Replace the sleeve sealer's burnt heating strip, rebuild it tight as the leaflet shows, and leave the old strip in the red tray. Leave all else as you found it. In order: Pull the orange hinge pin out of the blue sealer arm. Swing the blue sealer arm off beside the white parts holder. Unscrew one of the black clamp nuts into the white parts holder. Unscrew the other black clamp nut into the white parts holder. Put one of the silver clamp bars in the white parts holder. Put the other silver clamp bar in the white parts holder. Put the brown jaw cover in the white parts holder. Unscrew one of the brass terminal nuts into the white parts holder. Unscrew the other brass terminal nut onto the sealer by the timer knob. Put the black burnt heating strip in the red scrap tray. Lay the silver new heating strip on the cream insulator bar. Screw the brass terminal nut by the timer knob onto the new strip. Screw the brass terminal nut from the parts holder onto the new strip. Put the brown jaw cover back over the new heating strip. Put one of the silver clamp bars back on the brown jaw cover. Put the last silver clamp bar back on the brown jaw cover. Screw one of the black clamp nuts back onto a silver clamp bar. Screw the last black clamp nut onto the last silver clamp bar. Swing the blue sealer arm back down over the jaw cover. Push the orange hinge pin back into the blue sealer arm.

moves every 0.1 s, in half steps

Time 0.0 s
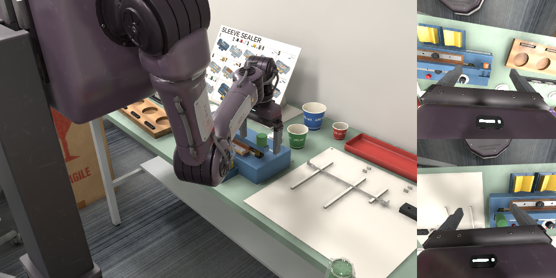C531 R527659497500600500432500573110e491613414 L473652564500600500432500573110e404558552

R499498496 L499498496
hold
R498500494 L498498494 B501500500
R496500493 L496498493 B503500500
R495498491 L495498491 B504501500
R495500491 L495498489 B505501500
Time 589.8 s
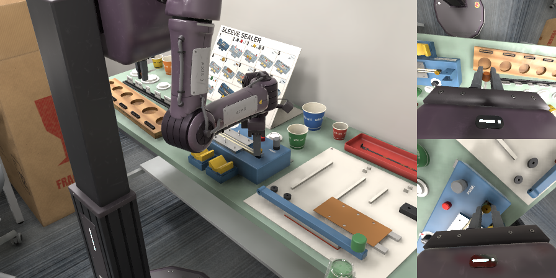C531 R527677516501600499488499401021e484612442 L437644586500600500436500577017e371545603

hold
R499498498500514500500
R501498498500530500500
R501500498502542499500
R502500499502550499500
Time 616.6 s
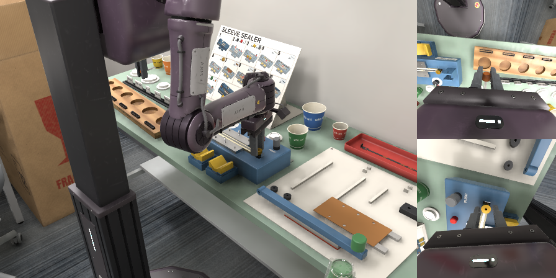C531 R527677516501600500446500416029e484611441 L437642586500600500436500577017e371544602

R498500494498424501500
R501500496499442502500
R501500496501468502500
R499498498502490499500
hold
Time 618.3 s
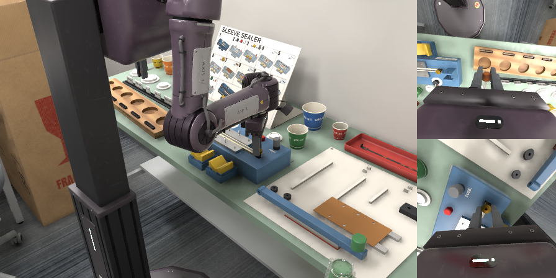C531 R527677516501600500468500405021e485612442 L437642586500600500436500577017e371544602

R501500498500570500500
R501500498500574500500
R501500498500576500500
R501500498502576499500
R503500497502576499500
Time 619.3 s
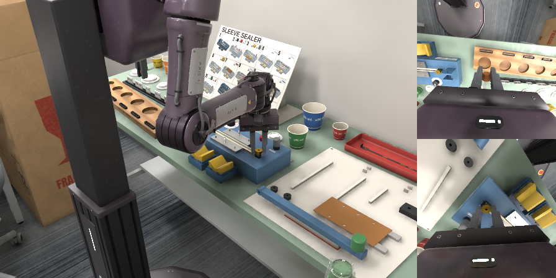C531 R529677517501600499400501503021e481611441 L437642586500600500436500577017e371544602

R501498496500508500500
hold
hold
R501498496500500500515
R501498496500500500508
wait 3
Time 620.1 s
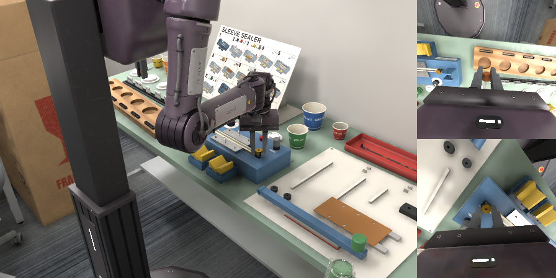C531 R529677517501600499400501506028e481611441 L437642586500600500436500577017e371544602

hold
hold
hold
hold
R497500497500476500500
R497500497500448500500
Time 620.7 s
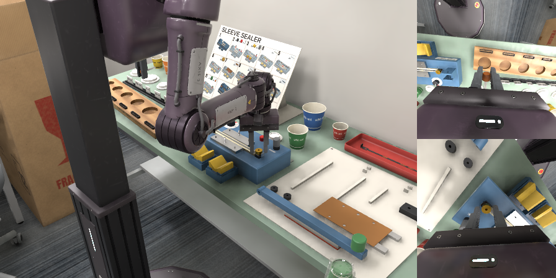C531 R529677516501600499400501498029e481611441 L437642586500600500436500577017e371544602

R497500497500428500500
R497500497500414500500
R498500494500408500500
R498498494501408502500
R496498495499408502500
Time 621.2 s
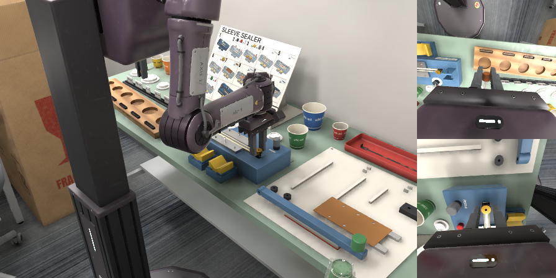C531 R528677516501600500432500427029e483611441 L437642586500600500436500577017e371544602

R496498495498410501500
R498500494500424500500
R500500494501442502500e501500502
R501500496501468502500
R497498497
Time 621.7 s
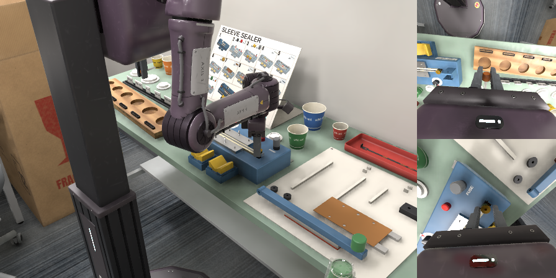C531 R527677515500600500488500401029e484612443 L437642586500600500436500577017e371544602

hold
hold
R501500498500500500471
hold
hold
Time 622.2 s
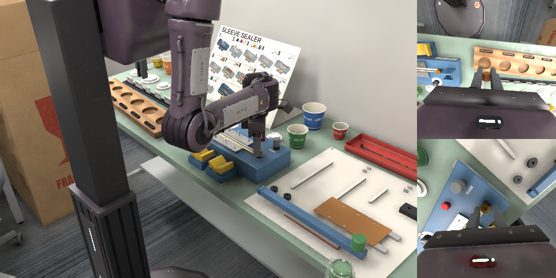C531 R527677515500600499488499401028e484612443 L437642586500600500436500577017e371544602

hold
hold
hold
hold
hold
R499500496499520498500
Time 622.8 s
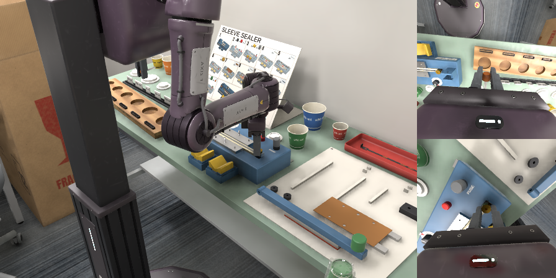C531 R527677516500600500486500401021e484612443 L437642586500600500436500577017e371544602

R499500496499540498500
R499500498500558500500
R499498498500570500500
R501498498500576500500
R501498498500576500500
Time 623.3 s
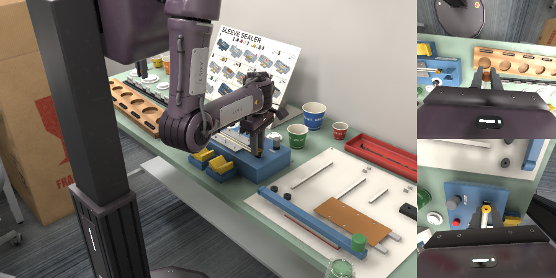C531 R528677516501600500432500426021e483611441 L437642586500600500436500577017e371544602

R501498498500578500500
R501498498500578500500
R501498498500576500500
R501498498502574499500
R501498498502564499500
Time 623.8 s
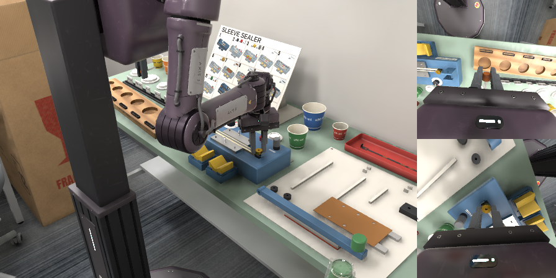C531 R528677517501600500401501488021e481611441 L437642586500600500436500577017e371544602

R501498496500550500500
R501500496500528500500
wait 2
R499498496500500500515
R499498496500500500508
hold
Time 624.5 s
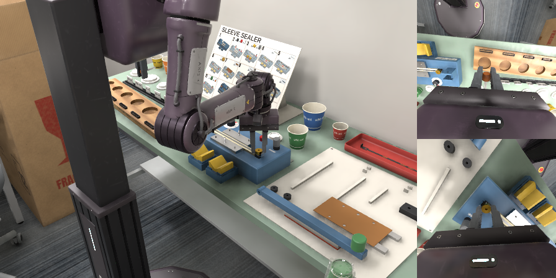C531 R529677517501600500400501505021e481611440 L437642586500600500436500577017e371544602

hold
hold
hold
R501500498
hold
hold
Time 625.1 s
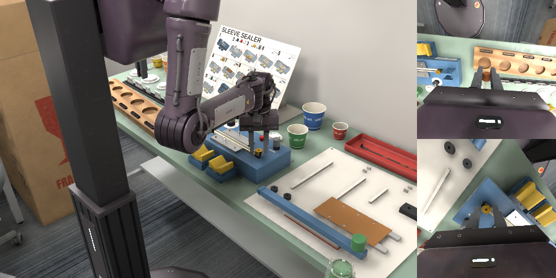C531 R529677516501600500400501505029e481611440 L437642586500600500436500577017e371544602

hold
R498500499500476500500
R498500499500450500500
R499500496500430500500
R496500495500414500500
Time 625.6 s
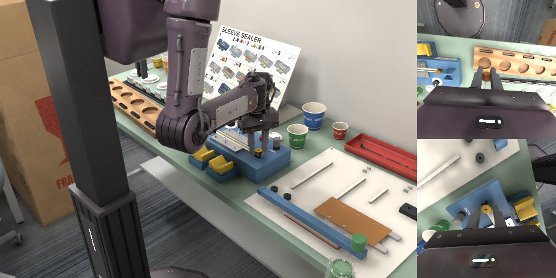C531 R528677517501600500404501472029e481611441 L437642586500600500436500577017e371544602

R496500495500408500500
R498498494498408501500
R498498494498408501500
R498500494501410502500
R498500494501424502500
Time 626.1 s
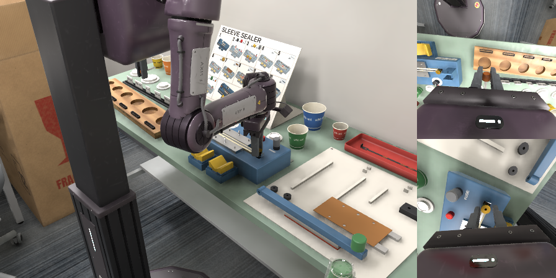C531 R527677516501600499461500408029e484612442 L437642586500600500436500577017e371544602

R499498496500442500500
R501500496500468500500
R499500496
hold
hold
R499500498500500500471
